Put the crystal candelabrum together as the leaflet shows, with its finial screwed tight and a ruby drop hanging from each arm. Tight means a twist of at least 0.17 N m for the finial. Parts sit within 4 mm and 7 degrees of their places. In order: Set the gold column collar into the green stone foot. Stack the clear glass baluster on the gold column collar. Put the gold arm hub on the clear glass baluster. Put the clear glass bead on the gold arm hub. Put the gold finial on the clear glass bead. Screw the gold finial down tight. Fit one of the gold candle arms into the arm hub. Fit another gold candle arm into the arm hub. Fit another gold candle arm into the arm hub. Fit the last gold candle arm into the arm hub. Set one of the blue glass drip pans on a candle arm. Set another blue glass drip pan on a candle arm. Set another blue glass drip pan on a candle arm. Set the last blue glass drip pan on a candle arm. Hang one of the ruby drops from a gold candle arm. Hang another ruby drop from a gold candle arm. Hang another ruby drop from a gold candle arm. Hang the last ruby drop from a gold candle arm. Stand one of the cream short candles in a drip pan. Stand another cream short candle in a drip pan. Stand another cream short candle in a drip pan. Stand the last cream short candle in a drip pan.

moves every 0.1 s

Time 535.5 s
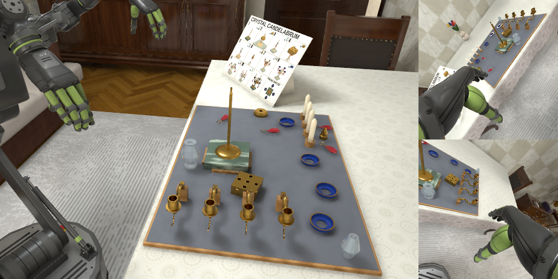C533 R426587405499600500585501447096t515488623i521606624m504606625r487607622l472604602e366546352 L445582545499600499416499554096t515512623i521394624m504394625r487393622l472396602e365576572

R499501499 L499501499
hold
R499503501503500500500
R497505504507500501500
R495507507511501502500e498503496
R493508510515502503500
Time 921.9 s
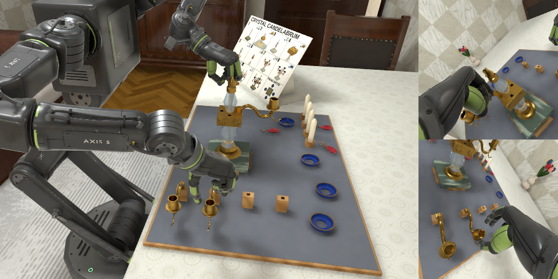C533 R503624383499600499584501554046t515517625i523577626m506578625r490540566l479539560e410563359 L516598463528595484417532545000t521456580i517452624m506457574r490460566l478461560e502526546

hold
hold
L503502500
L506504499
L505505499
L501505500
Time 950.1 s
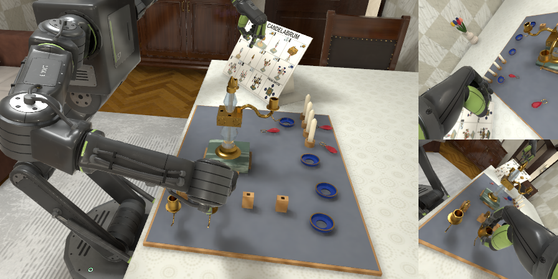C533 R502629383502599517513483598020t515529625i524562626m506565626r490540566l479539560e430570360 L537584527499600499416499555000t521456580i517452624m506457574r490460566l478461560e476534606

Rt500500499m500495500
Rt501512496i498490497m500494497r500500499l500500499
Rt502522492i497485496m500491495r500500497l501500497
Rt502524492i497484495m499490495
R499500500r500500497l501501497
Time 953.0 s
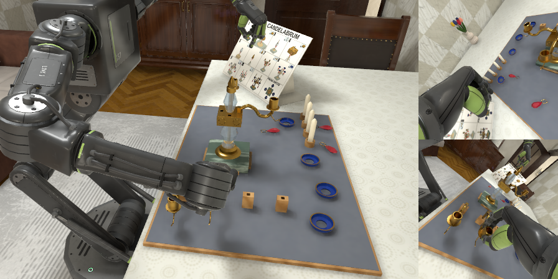C533 R502627382503598521513478597014t514532624i525560626m506562625r490543556l478542551e430570360 L537584527499600499416499555000t521456580i517452624m506457574r490460566l478461560e476534606

R499495501
R499490502i494483493
R500485502
R500482502t507531486
R501480504
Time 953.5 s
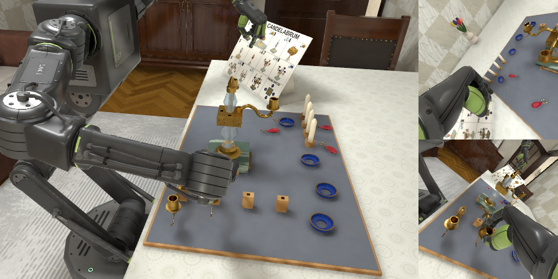C533 R502621383503598521513478597014t513532624i524559626m506562625r490543556l478542551e429568360 L537584527499600499416499555000t521456580i517452624m506457574r490460566l478461560e476534606

R501480506
R501481508
R501481509
R502481510501500501500e502492500
R503481512
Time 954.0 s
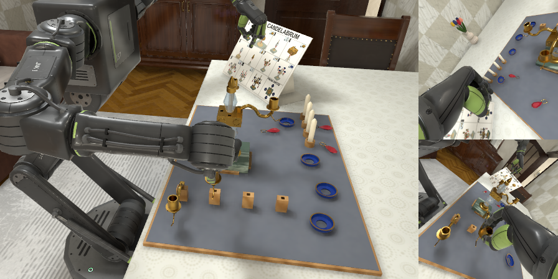C533 R503610387503598522513478597014t514532624i524559626m506562625r490543556l478542551e429566360 L537584527499600499416499555000t521456580i517452624m506457574r490460566l478461560e476534605

R504482513
R504484513500501500500
R503484513
R503486515
R504487517500500501500t507530487i496481492
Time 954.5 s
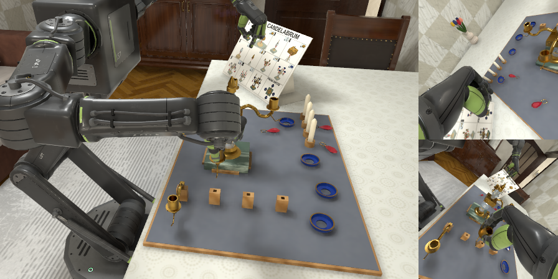C533 R506602394502598522514478597014t514532624i524559626m506562625r490543556l478542551e430564360 L537584527499600499416499555000t521456580i517452624m506457574r490460566l478461560e476534606

R504488519
R504488520
R504489519
R503490519
R503491520e508494501
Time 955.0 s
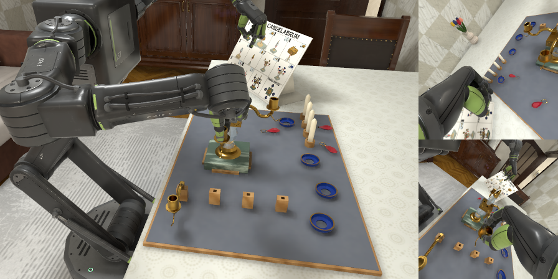C533 R508595403501598522514478597014t515532624i524560626m505562625r490543556l478542551e434563361 L537584527499600499416499555000t521456580i517452624m506457574r490460566l478461560e476534606

R503491520
R504493519500501500500
R503496520
R503499520
R502502520
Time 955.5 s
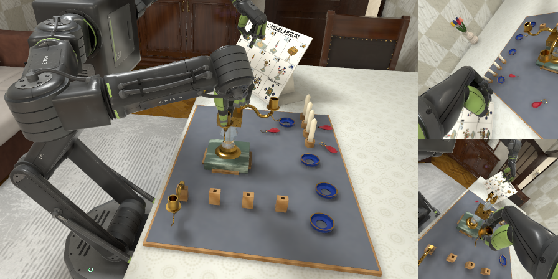C533 R511592414501598521515479597014t515532624i524560626m505562625r490543556l478542551e438562362 L537584527499600499416499555000t521456580i517452624m506457574r490460566l478461560e476534606

R502503519
R501503516
R500503511
R499502507
R499501504
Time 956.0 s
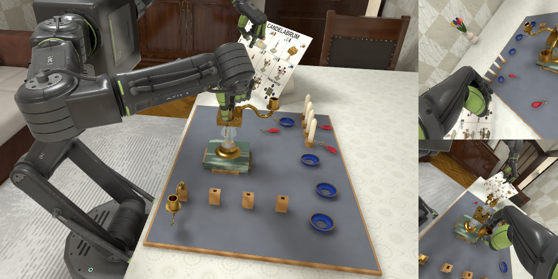C533 R512593421501598521515479597014t515532624i524560626m505562625r490543556l478542551e440563363 L537584527499600499416499555000t521456580i517452624m506457574r490460566l478461560e476534606

hold
hold
hold
R499501501
R499502502500499500500
R500503503
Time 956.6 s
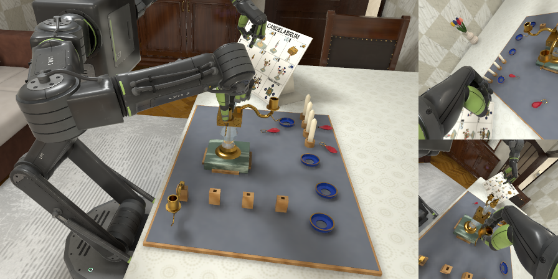C533 R512594422501598521514479597014t515532624i524560626m505562625r490543556l478542551e441563363 L537584527499600499416499555000t521456580i517452624m506457574r490460566l478461560e476534606

R500503504500498500500e505496501
R499503504
R499502504500498499500
R499502503
R500501503
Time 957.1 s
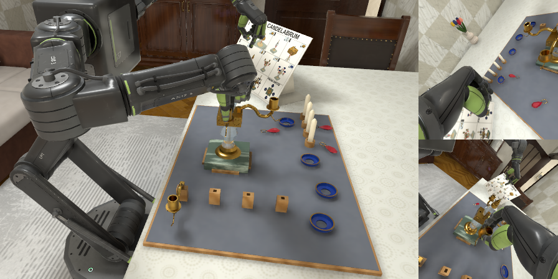C533 R512595424501598521511479597014t515532624i524560626m505562625r490543556l478542551e442562363 L537584527499600499416499555000t521456580i517452624m506457574r490460566l478461560e476534606

hold
R499500501
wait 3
R499501501
R499502501
R499504501
R499504501
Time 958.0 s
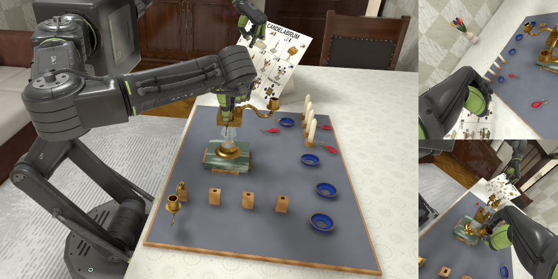C533 R512596424501598521511479597014t515532624i524560626m505562625r490543556l478542551e442563363 L537584527499600499416499555000t521456580i517452624m506457574r490460566l478461560e476534606

R499503501
R499502501
R499502501
hold
hold
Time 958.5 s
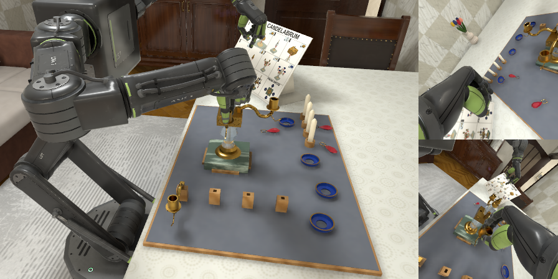C533 R512597424501598521511479597014t516532624i524559626m505561625r490543556l478542551e442563363 L537584527499600499416499555000t521456580i517452624m506457574r490460566l478461560e476534606

Ri496480491
R499501501499500500500
hold
R498501500
hold
hold
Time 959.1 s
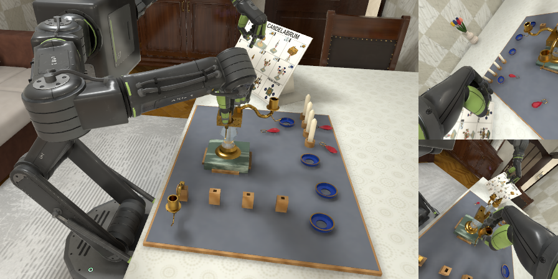C533 R512597424501598521511480597013t516532624i526559626m506561625r490543556l478542551e442563363 L537584527499600499416499555000t521456580i517452624m506457574r490460566l478461560e476534606

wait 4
R498500499
Rt504531487i493480491
hold
hold
R500500500t505532486i502482493m500486493
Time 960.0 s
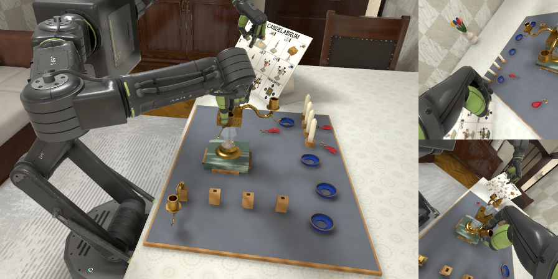C533 R512597424501598521511479597015t516530624i517559625m506561625r490543556l478542551e442563363 L537584527499600499416499555000t521456580i517452624m506457574r490460566l478461560e476534606

R500501501
R500501502499500500500
Rt502532486
R499501501
R499502501499500500500
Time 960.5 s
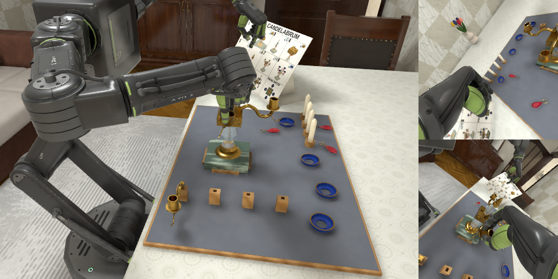C533 R512597424501598520511480597012t515532624i524553624m506562625r490543556l478542551e442563363 L537584527499600499416499555000t521456580i517452624m506457574r490460566l478461560e476534606

Ri497489495m500484492
hold
hold
R499501501500500499500
R498500500499499497500
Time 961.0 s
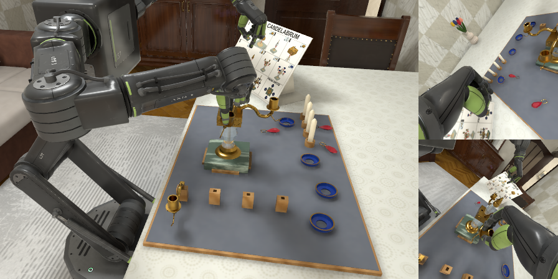C533 R512597424501598519511481597012t514531624i523553624m508562625r490543556l478542551e442563363 L537584527499600499416499555000t521456580i517452624m506457574r490460566l478461560e476534606

R498500500499498496500
R498499500499498495500t505532486i497490496
R498499499499498494500
R497500499498497493500
R497500500498496492500
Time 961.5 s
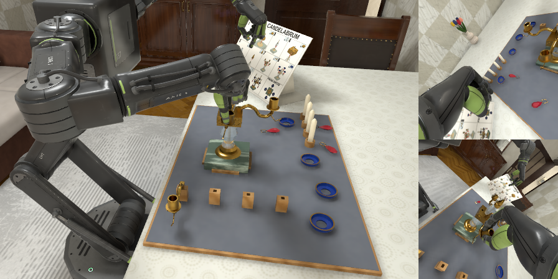C533 R511597424510598517505482598012t513533624i522554624m508564625r490543556l478542551e440563362 L537584527499600499416499555000t521456580i517452624m506457574r490460566l478461560e476534606

R497500500498496492500
R497500499498496492500t507530486i499490495m498482491
R497500499498496492500
R497500500498497492500
R498501500499497493500
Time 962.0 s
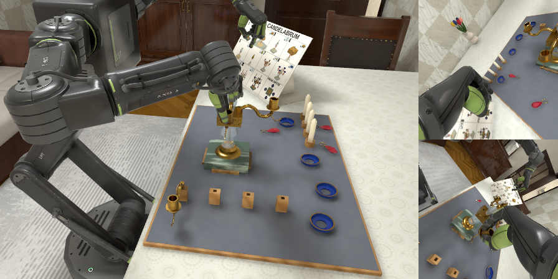C533 R511596423523596515495486599011t516533624i524554624m508564625r490543556l478542551e436563361 L537584527499600499416499555000t521456580i517452624m506457574r490460566l478461560e476534606

R497501500499498495500
R498500500499499497500
R498500500499499498500
hold
R499501500500500499500t504529487i497490496m497481490
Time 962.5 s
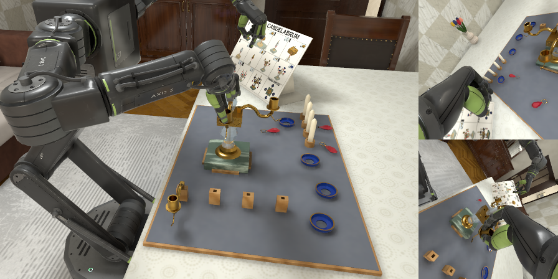C533 R510596423528595514491488599011t516533623i524554624m508564625r490543556l478542551e435563361 L537584527499600499416499555000t521456580i517452624m506457574r490460566l478461560e477534606

hold
hold
hold
R500500501499499500500
R500500501499498500500
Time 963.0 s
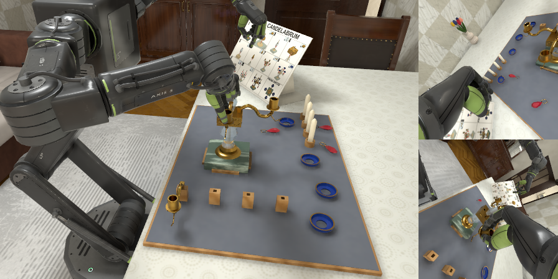C533 R510596423528595514491488599011t516533623i524554624m506564625r490543556l478542551e435563361 L537584527499600499416499555000t521456580i517452624m506457574r490460566l478461560e476534605

R500500502499498500500
hold
R500501501
R500501501500500500500
hold
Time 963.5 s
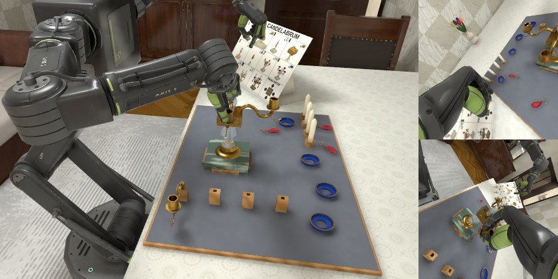C533 R511596424528595514488489599011t516533623i524554624m506564625r490543556l478542551e436563361 L537584527499600499416499555000t521456580i517452624m506457574r490460566l478461560e476534605

hold
R499500500
Rt503529487i497491496m499481490
R499500500500500500500
hold
R499501500501500500500
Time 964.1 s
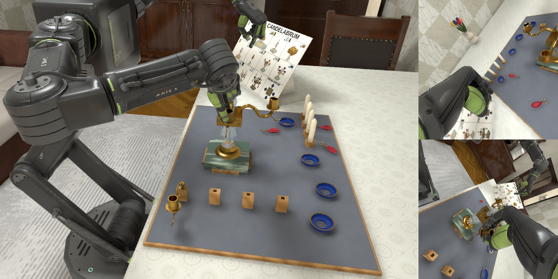C533 R511596424527595514488488599011t515534623i523555624m504563625r490543556l478542551e437563361 L537584527499600499416499555000t521456580i517452624m506457574r490460566l478461560e477534606

R499501499
R499501499501501499500
R499501500501501499500t502529487i499491497m502478489
hold
hold
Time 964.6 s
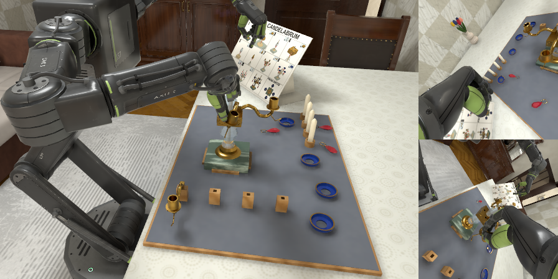C533 R511596423528595516489487598000t516545620i523552624m508551619r490543556l478542551e436564361 L537584527499600499416499555000t521456580i517452624m506457574r490460566l478461560e476534606

Rt502520490i497486494m498495499
hold
Rt498494504i501499501m499504505r500497511l501497509
Rt499495504i502499501m500503505
Rt499498503i502498501m500501504r500499508l500499507
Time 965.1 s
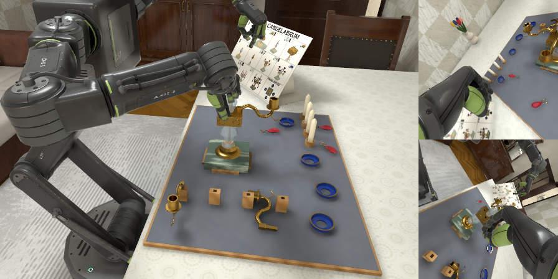C533 R511596423528595516489487598000t515541623i523552625m507553624r490540564l479539558e436564361 L537584527499600499416499555000t521456580i517452624m506457574r490460566l478461560e476534606

Rt500502501m500497501
Rt501512496i498493497m499494497r500500499l500501499
Rt503525489i496487494m499488493r500500497l501500497
Rt504533483i495484492m498485491l501500497
Rr500500497l501500497
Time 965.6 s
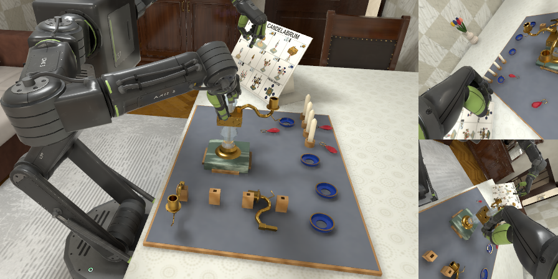C533 R511596423528595516489487598000t516545623i524549625m508550624r490540564l479539557e436564361 L537584527499600499416499555000t521456580i517452624m506457574r490460566l478461560e476534606

R500502500t503528485i496487493m496487492l500500499
R503504498501500501500t502514493i497494497m498494496r500500501l500500501
R507508496501501502500t500494500i500507500m499507500l500500503
R511513492501503503500t500484501i502515501m500513501r500500502l500500503e508498502
R515518488501504504500t500486502i501511501m500510502r500500502
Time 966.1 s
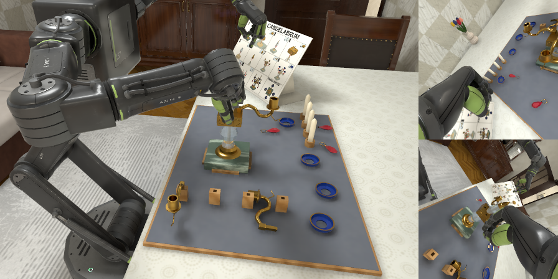C533 R514600421525595517491485598002t515540623i524557625m506557624r490540564l479539559e438564362 L537584527499600499416499555000t521456580i517452624m506457574r490460566l478461560e476534606

R517520487501504504500t500479501i500517500m500517501r500500502
R518523487501504505500t500491500i500507499m500508500
R519524487501505505500t500490500i500509500m500510500
R520525489501505505500i500505500m500505500
R520526491501505504500t500495500i500505500m500505500
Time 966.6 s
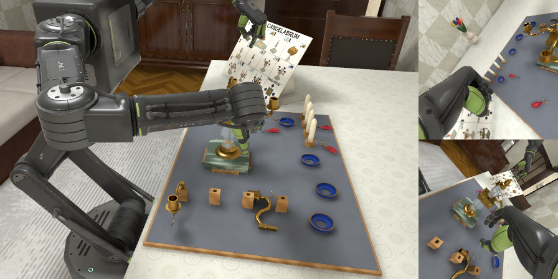C533 R524612414517597518501482598039t515520624i524574626m506574626r490540566l479539559e446568365 L537584527499600499416499555000t521456580i517452624m506457574r490460566l478461560e476534606

R519526492501504504500t500496500i500503500m500503500
R518527491501504504500
R517528492501504504500e519507511
R515529494501504503500m500501500
R512529496500503503500
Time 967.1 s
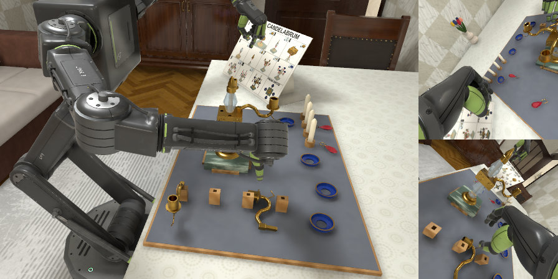C533 R534627410511598519509480597045t515517624i524577626m507577625r490540566l479539559e456574371 L537585527499600499416499555000t521456580i517452624m506457574r490460566l478461560e476534606

R509527497500502502500
R506522498500502501500
R503515499500501501500
R502508500
hold
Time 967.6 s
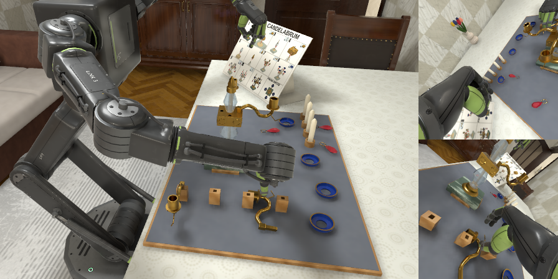C533 R537637409508598520512480597046t515517624i524577626m507577626r490540566l479539559e461579375 L537584527499600499416499555000t521456580i517452624m506457574r490460566l478461560e476534606

hold
hold
R499502499
R499505499
R499508500
R499511501
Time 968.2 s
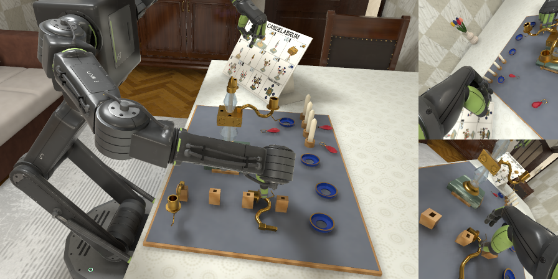C533 R537639409508598519512480597046t515517624i524577626m507577626r490540566l479539559e461580376 L537584527499600499416499555000t521456580i517452624m506457574r490460566l478461560e476534606

R500514501
R501516501
R501515503e504501504
R500512505
R500507510
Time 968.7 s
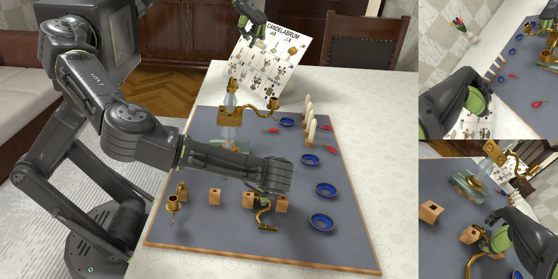C533 R538646410508598519512480597046t515517624i524577626m507577626r490540566l479539559e463583378 L537585527499600499416499555000t521456580i517452624m506457574r490460566l478461560e476534606

R500503514
R501501515
R502500515
R502500514
R502501512
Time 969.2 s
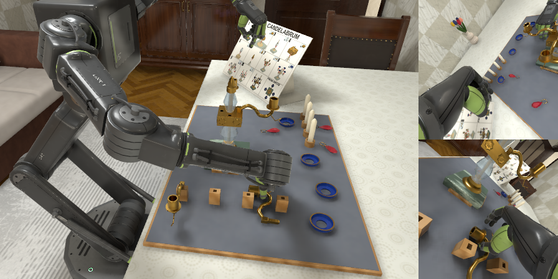C533 R539646417508598519512480597046t515516624i524577626m507577626r490540566l479539559e464584379 L537584527499600499416499555000t521456580i517452624m506457574r490460566l478461560e476534606

R501501509
R500501506
hold
hold
hold
R499499499
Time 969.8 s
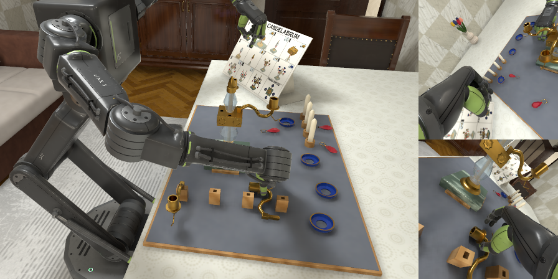C533 R539646420508598519512480597046t515516624i524577626m507577626r490540566l479539559e464584380 L537584527499600499416499555000t521456580i517452624m506457574r490460566l478461560e476534606

R499498499
R498495498499501499500
R497493496498500497500t500501500m500499500
R495492496497500495500
R494492497496500494500t500502500i500498500
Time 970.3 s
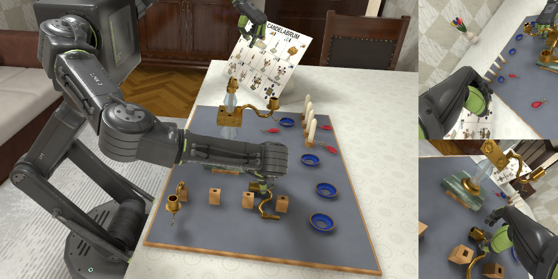C533 R538643419512598516512482598045t515517624i524577626m507577625r490540566l479539559e461582376 L537584527499600499416499555000t521456580i517452624m506457574r490460566l478461560e476534606

R493493498495500492500i500499500m500499500e486486486
R492494499494500491500i500499500
R491497500494500491500m500499500
R491499500493499490500t500501500i500499500
R490501500493499490500m500499500
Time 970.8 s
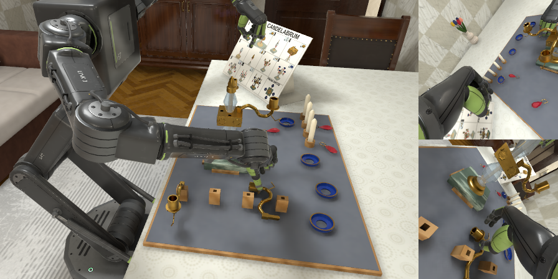C533 R535641418528596505509492599042t515518624i524575626m506576625r490540566l479539559e453577370 L537584527499600499416499555000t521456580i517452624m506457574r490460566l478461560e476534606

R490502501494500490500i500498500
R490504501494500490500t500501500i500499500m500499500
R491505501493500490500i500499500
R492505501494500491500t500501500m500499500
R493504501495499493500t500501500
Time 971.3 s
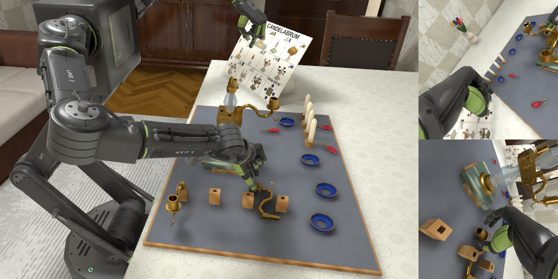C533 R531642418545589494509502600040t515519624i524573626m506574625r490540566l479539559e445576366 L537584527499600499416499555000t521456580i517452624m506457574r490460566l478461560e476534606

R494503500497499495500
R497501500498500496500
hold
hold
hold
hold
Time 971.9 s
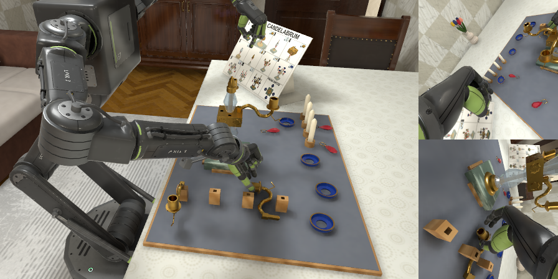C533 R530642418550586491509505599039t515520624i524573626m506574625r490540566l479539559e443575365 L537584527499600499416499555000t521456580i517452624m506457574r490460566l478461560e476534605

R499501501
hold
hold
R500501500
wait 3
R500502501t500501500m500499500
R501504501
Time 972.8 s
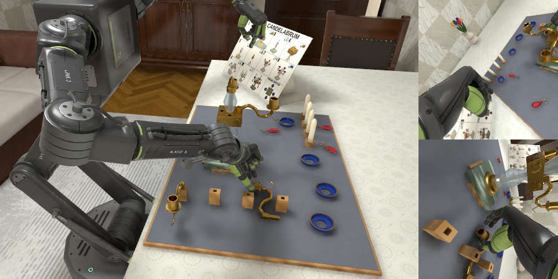C533 R530643418550586491508505599038t515520625i524573626m506573625r490540566l479539559e443575365 L537584527499600499416499555000t521456580i517452624m506457574r490460566l478461560e476534606

R502505500t500501500i500498500
R502505499i500499500m500499500
R502506498t500501500i500498500
R502506499i500500499
R502506500
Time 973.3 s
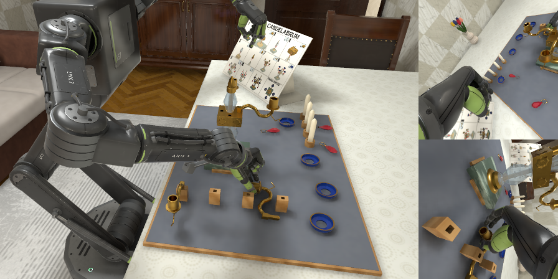C533 R532646417550586491508505599036t515521625i524571625m506572625r490540566l479539559e445577366 L537584527499600499416499555000t521456580i517452624m506457574r490460566l478461560e476534606

R501504500i500501500
R501502500
hold
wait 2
Rt500505500i500495500m500495500
hold
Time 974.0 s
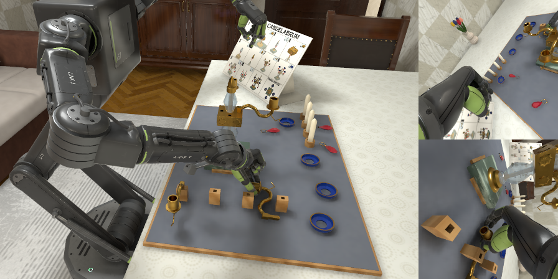C533 R532646417550586491509505599034t515522625i524571625m506571625r490540566l479539559e445577366 L537584527499600499416499555000t521456580i517452624m506457574r490460566l478461560e476534606

Rt500505500i500495500m500495500
Rt499505500i500495500m500495500
Rt499500500i500495500m500499500
Ri500495500
Ri500495500
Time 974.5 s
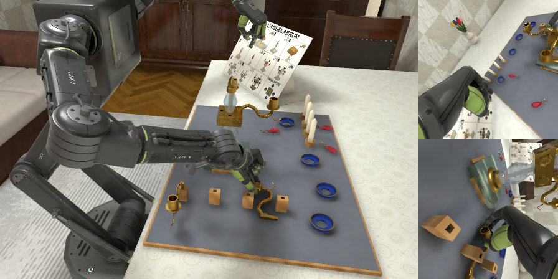C533 R532646417550586491509505599024t515526625i524563626m506566626r490540566l479539559e445577366 L537584527499600499416499555000t521456580i517452624m506457574r490460566l478461560e476534606

Rt501510498i499496499m500495499r500500499
Rt502517496i499495498m500492498r500500497l500500497
hold
R499501500t501516495i499492497m499492496r500500497
Rt502518494i498490496m499490495r500500497l501501498
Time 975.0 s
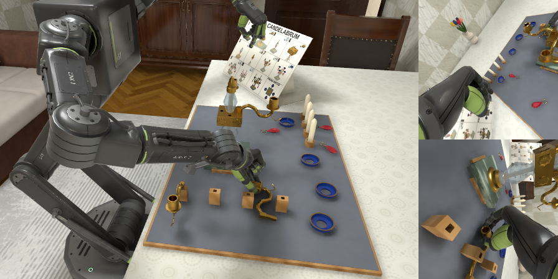C533 R532646417550586491508505599019t515530624i524562625m507565626r490540563l479539557e445577366 L537584527499600499416499555000t521456580i517452624m506457574r490460566l478461560e476534606

Rt502520493m499489495r500500497l501501498
Rt502520493m499488495r500500497l500501498
Rt503522492i498489496m499487494r500500497l500500498
Rt503525491i498488496m500485494l500500498
Rt503527489i498486495m500484492r500501498l500501498
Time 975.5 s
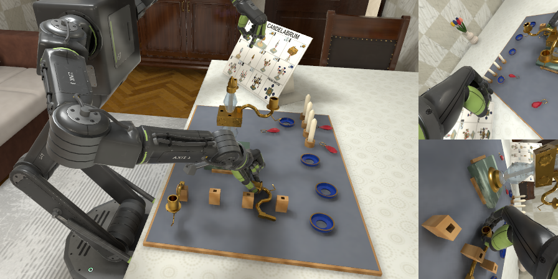C533 R532646417550586491508505599018t515531624i523561625m506565626r491540558l479540553e445578366 L537584527499600499416499555000t521456580i517452624m506457574r490460566l478461560e476534606

hold
Rm499483492l500501499
Rt503526490r499501499l500501499
hold
R500499500
R500497500r500502499
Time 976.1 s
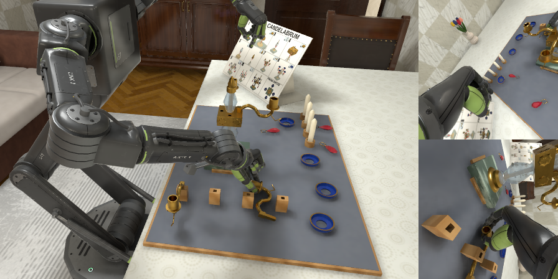C533 R532646417550586491509505599017t515531624i524561625m507565626r490542556l478542551e445577366 L537584527499600499416499555000t521456580i517452624m506457574r490460566l478461560e476534606

R501496500
R501494500
R501492500
R501491500e501490499
R501490500
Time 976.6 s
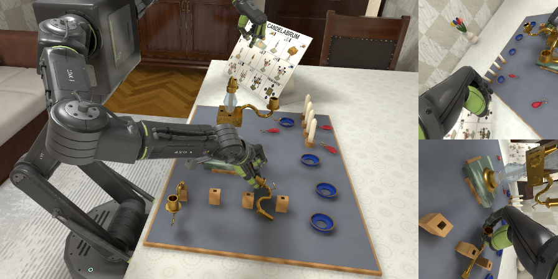C533 R533642417550586491509505599015t515532623i523560624m507563625r490543556l478542551e445576366 L537584527499600499416499555000t521456580i517452624m506457574r490460566l478461560e476534606

R501487500t502527489i498487495m498483492
R500486500
R500484499
R500483499t501525490i499494498
R500482499
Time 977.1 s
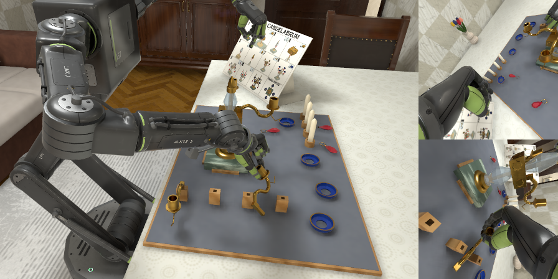C533 R534633417550586491508505600010t517534623i523555623m504563625r490543556l478542551e445572365 L537584527499600499416499555000t521456580i517452624m506457574r490460566l478461560e476534606

R500482500
R499482501
R499483501t498524490m502482491
R499484501
R499487500
